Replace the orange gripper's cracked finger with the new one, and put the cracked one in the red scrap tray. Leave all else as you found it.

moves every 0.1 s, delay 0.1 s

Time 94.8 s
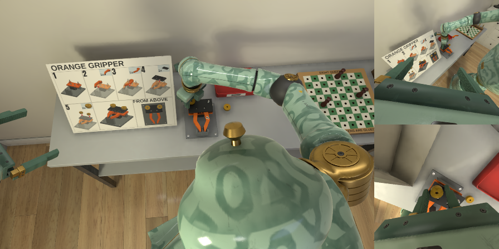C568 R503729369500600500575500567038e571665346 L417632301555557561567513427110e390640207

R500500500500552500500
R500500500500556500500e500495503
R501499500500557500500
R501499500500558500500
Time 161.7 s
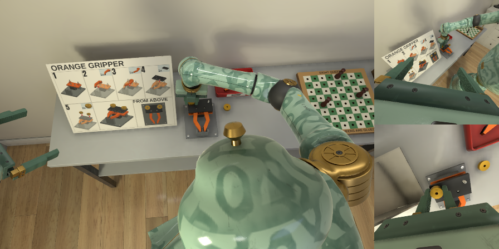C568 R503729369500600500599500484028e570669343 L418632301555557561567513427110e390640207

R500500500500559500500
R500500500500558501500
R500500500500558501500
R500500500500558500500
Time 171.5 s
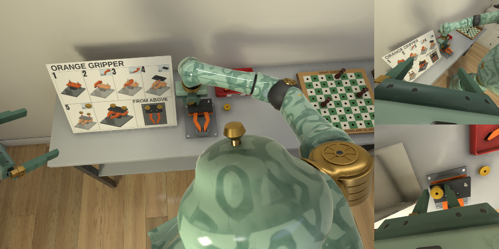C568 R502730369500600500597500526038e570669343 L417632301555557561567513427110e390640207

R500499500500452500480
R500499500500470501500
R500500499
hold
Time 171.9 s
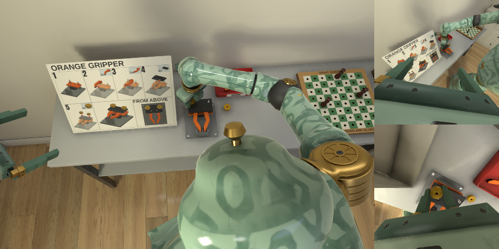C568 R502730369500600500568500573028e570669343 L417632301555557561567513427110e390640207

R500500499500503500500
R500500499500519500500
R500500499500538500500
R500500499500551500500
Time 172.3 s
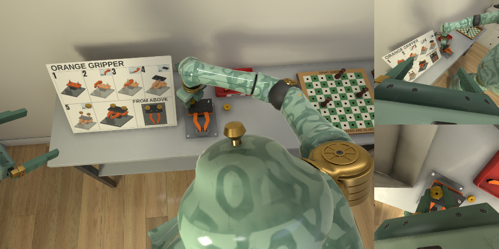C568 R502730369500600500580500560028e570668344 L417632301555557561567513427110e390640207

R500500499500556500500
R500500499500558500500
R500500499500558500500
R500500499500558500500e500503499
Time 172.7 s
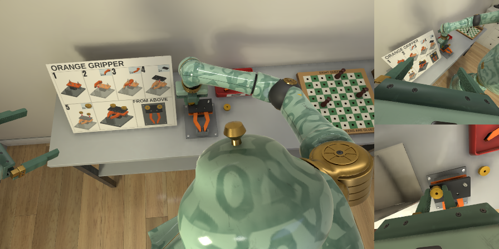C568 R503730369500600500599500484028e570668344 L417632301555557561567513427110e390640207

R500500499499558500500
R500500499499559501500
R500500499500558501500
R500500499500559500500
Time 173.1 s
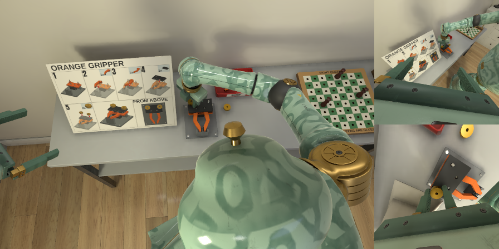C568 R503730369500600500554500416028e570669344 L417632301555557561567513427110e390640207

R500500499500558500500
R500500500500559500500
R500500500500558500500
R500500500500558500500
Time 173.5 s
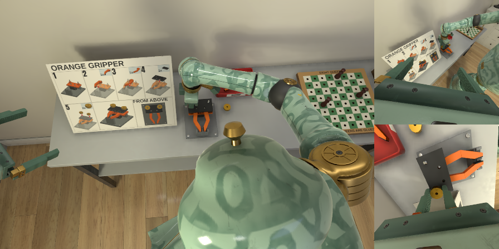C568 R503730369500600500474500404028e570669344 L418632301555557561567513427110e390640207

R500500500500558501500
R500500500500559501500
R500500500499559501500
R500500500499558500500
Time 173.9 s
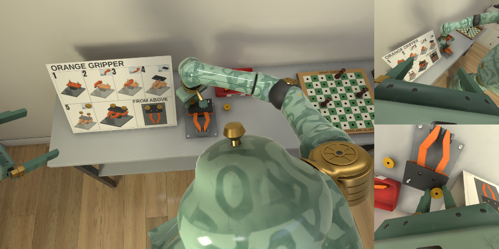C568 R503730369500600500411500455028e570668344 L417632301555557561567513427110e390640207

R500500500499557500500
R500500500500555501500
R500500500500548501510e500503498
R500500500500529500500
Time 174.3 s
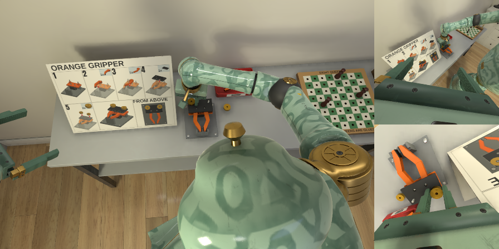C568 R502730369500600500403500524028e570668344 L417632301555557561567513427110e390640207

R500500499500511500500
hold
hold
hold
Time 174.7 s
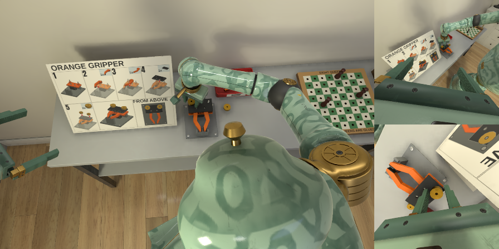C568 R502730369500600500413500549038e570669344 L417632301555557561567513427110e390640207

R500500500500480500500
R500500500500460500500
R500499500500448500500
R501499500500445500500
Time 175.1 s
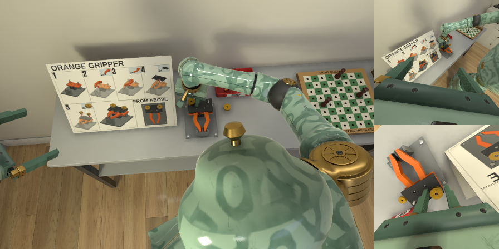C568 R502730369500600500400500505038e570669343 L417632301555557561567513427110e390640207

R501499500500443500500
R501500500500442500500
R500500500501442500500
R500500500501442500500
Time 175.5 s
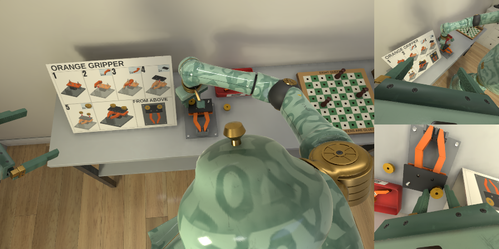C568 R503730369500600500429500429038e570669343 L417632301555557561567513427110e390640207

R500499499500442500500
R500499499500442500500
R500499500500441500500
R501500500500441500500
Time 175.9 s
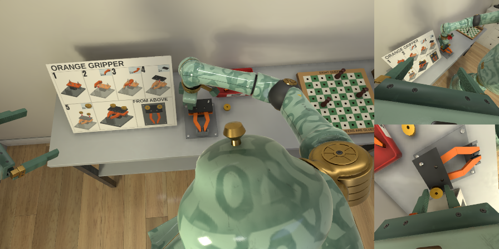C568 R502730369500600500505500400038e570669343 L417632301555557561567513427110e390640207

R501500500500441500500
R500500500501442500500
R500499500501442500500
R500499499500442500500
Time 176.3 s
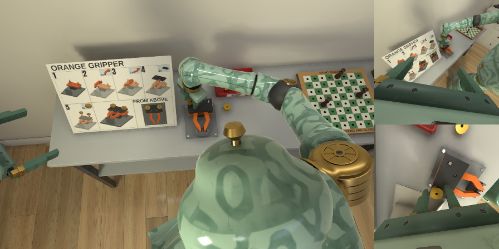C568 R502730369500600500578500437038e570669343 L417632301555557561567513427110e390640207

R501500500500442500500
R500500500500442500500
R500500500501442500500
R500499500501443500500
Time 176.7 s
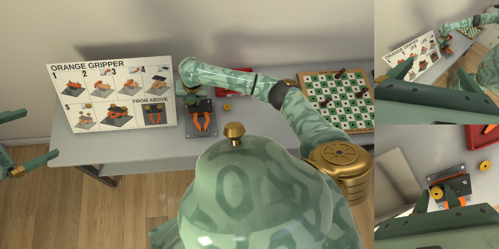C568 R502730369500600500599500515038e570669343 L417632301555557561567513427110e390640207

R501500500500446500500
R501499500500452500478
R500499499500470500500
R500499500500488500500
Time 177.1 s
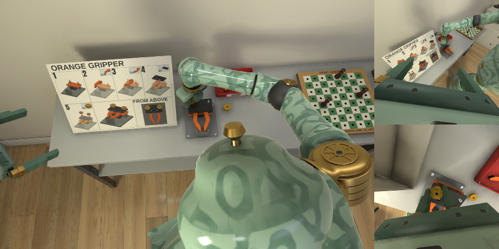C568 R503730369500600500569500572028e570669343 L417632301555557561567513427110e390640207

hold
R500499500500504500500
R500499500500523500500
R500499500500543500500
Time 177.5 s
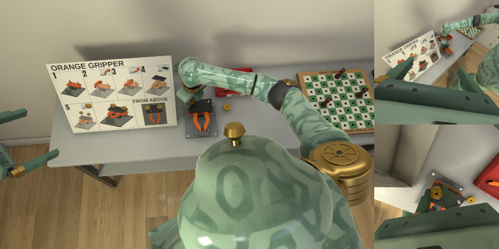C568 R503730369500600500577500564028e570669343 L417632301555557561567513427110e390640207

R500499500500554500500
R500499500500558500500
R501499500500558500500
R500499500500558500500
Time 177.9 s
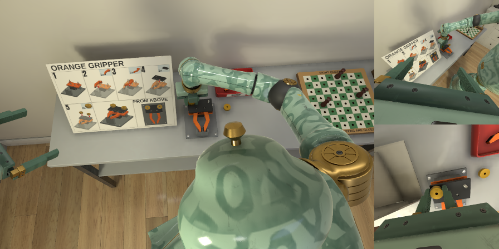C568 R503730369500600500599500490028e570669344 L417632301555557561567513427110e390640207

R500499500500559500500
R500499500500559500500
R500499500500558500500
R500499500500558500500e500503498
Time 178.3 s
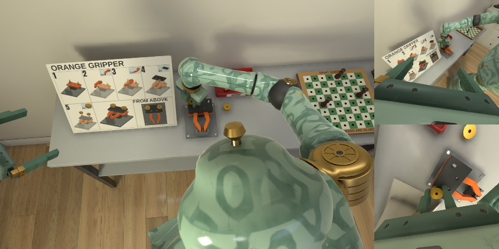C568 R503730369500600500559500419028e570668344 L417632301555557561567513427110e390640207

R500499500500559500500
R500499500500559501500
R500500500500558501500
R501500500500558500500
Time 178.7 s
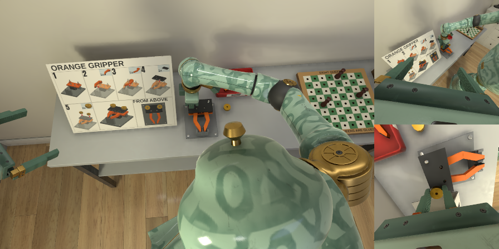C568 R503730369500600500479500402028e570669343 L417632301555557561567513427110e390640207

R501500500499558500500
R501500500499559500500
R500500500499558501500
R500500500500558501500
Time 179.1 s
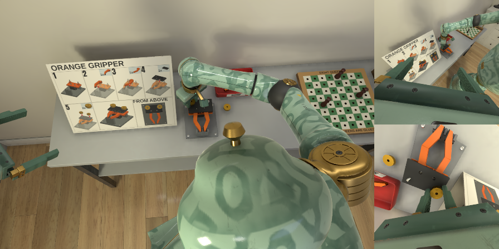C568 R503730369500600500413500450028e570669343 L417632301555557561567513427110e390640207

R500500500500558501500
R500500500500553501500
R500500500500533500500
R500500500500513500516
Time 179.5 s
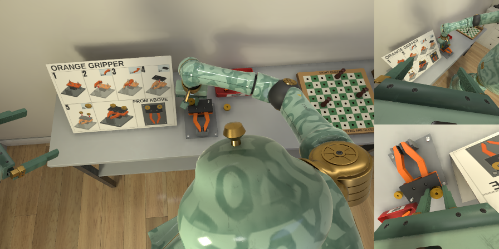C568 R503730369500600500401500517028e570669344 L417632301555557561567513427110e390640207

hold
hold
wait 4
R501500499
hold
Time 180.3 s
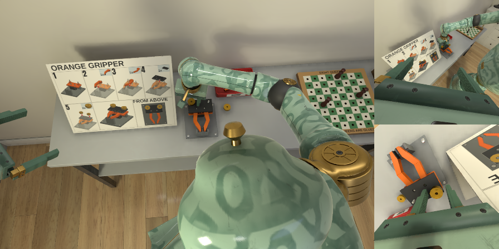C568 R503730369500600500402500519044e570669344 L417632301555557561567513427110e390640207

hold
hold
R500500499500483501500
R500500499500464500500
R501500500500451500500
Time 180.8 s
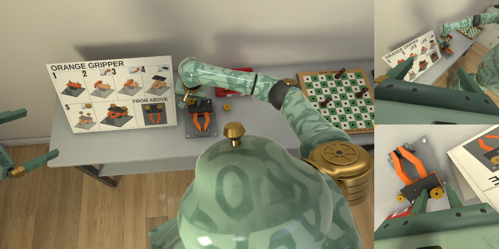C568 R503730368500600500400500504044e570669344 L417632301555557561567513427110e390640207

R500500501500446500500
R500500501500448500500
R500500500500455500472
R500500500500473500500
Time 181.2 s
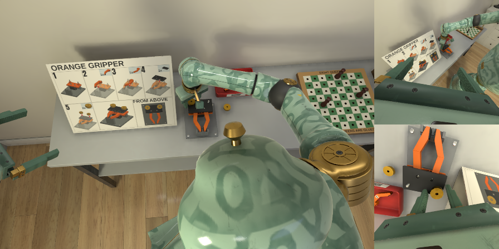C568 R503730369500600500423500436044e570669344 L418632301555557561567513427110e390640207

R500500499500490500500
hold
R500500500500504500500
R500500500500522500500
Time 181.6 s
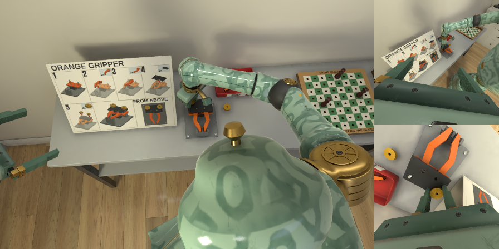C568 R503730369500600500434500425029e570669344 L417632301555557561567513427110e390640207

R500500500500542500500
R500500500500553500500
R500500500500551500500
R500500500500534500500
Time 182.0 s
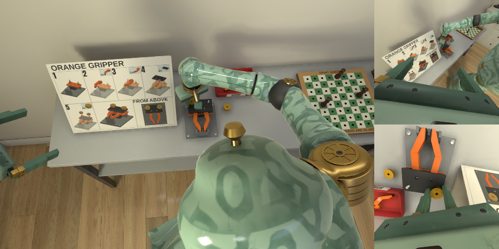C568 R503730369500600500404500473029e570668344 L417632301555557561567513427110e390640207

R501500500500514500515
hold
hold
R500500499
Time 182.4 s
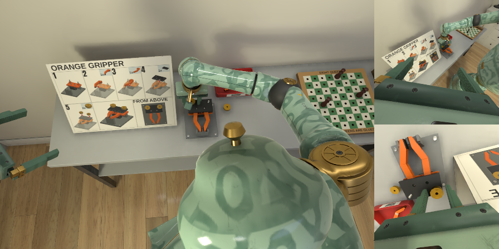C568 R503730369500600500400500493045e570668344 L417632301555557561567513427110e390640207

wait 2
R500498500
R502487500500497500500
R504476500500492500500
R509478500500482500500
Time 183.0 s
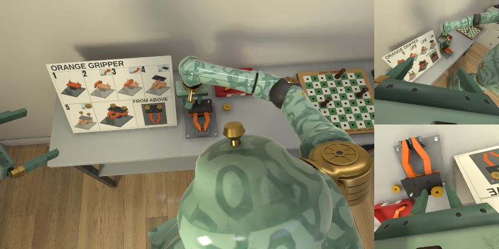C568 R503725369500600500401500488045e572666345 L417632301555557561567513427110e390640207

R515488501500471500500
R520496501500461500500
R523499502500455500500
R523500501500453500500e521504496
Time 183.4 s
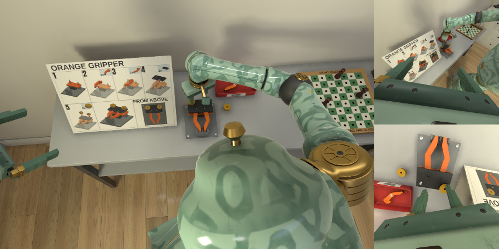C568 R511722369500600500420500441045e579665345 L417632301555557561567513427110e390640207

R523500501500453500500e520504495
R523500501500453500500
R523500502500453500500
R523500502500453499500
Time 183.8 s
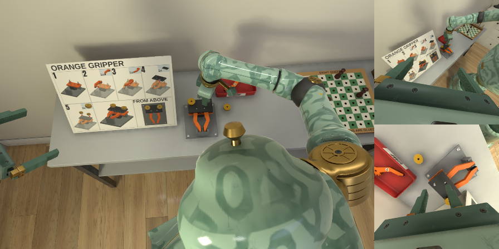C568 R520722370499600500475500403045e588666343 L417632301555557561567513427110e390640207

R523501501500452499500
R524503501500452500500
R523508501500453500500
R523524501501453500500
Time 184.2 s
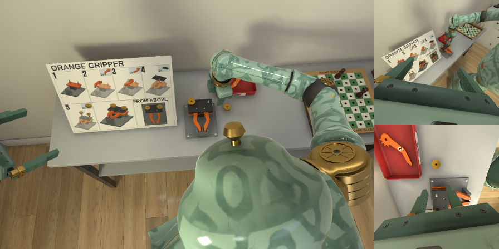C568 R530724370500600500542500409045e596666341 L417632301555557561567513427110e390640207

R522539502501453500500
R521541501500457500500
R518531501500464500500
R512516501501476500500
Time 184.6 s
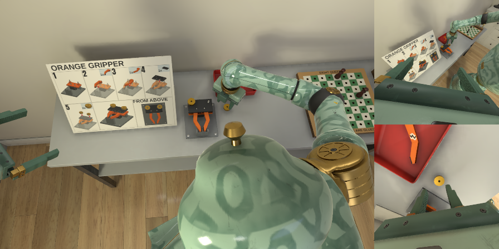C568 R538739371500600499586500449045e600671336 L417632301555557561567513427110e390640207

R507506500501486500500
R502500500
hold
R500499500500500500500
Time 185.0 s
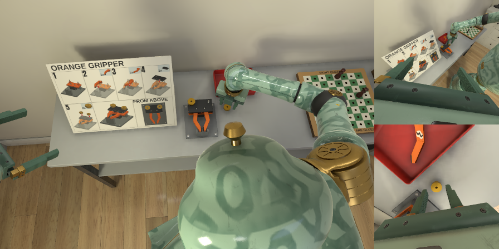C568 R540740371500600500592500460045e602671336 L417632301555557561567513427110e390640207

hold
R500500500
R500503500
R500506500
R500512499
R500517500
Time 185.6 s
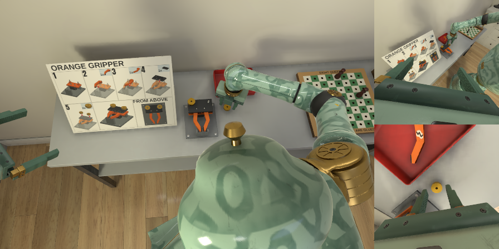C568 R540742371500600500592500460045e601672335 L417632301555557561567513427110e390640207

R500515500
R500509500
R500504500
R500501500
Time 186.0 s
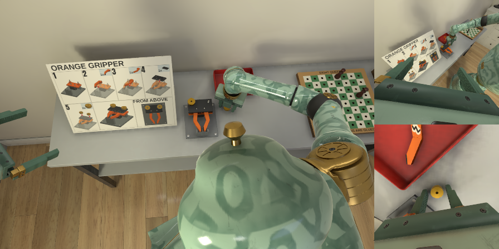C568 R540748371500600500592500460045e599674334 L417632301555557561567513427110e390640207

hold
R500499500500500500474
hold
hold
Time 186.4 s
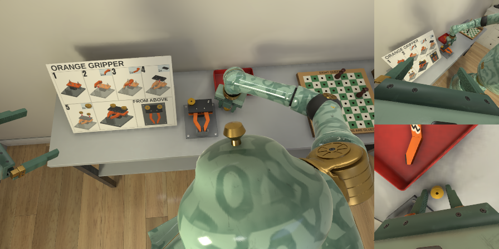C568 R540748371500600500592500460029e599674334 L417632301555557561567513427110e390640207

hold
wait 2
R500495499500498500500
R499488499500496500500
R496473500500488500500
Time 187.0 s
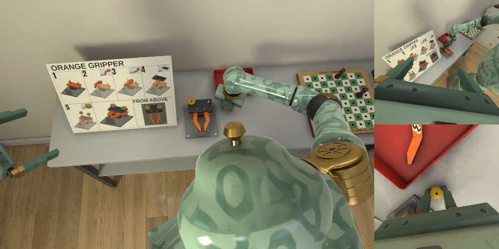C568 R540746371500600500593500463029e600673335 L417632301555557561567513427110e390640207

R491460499500478500500
R487453499500467500500
R484453498500460500500
R483465499500456500500
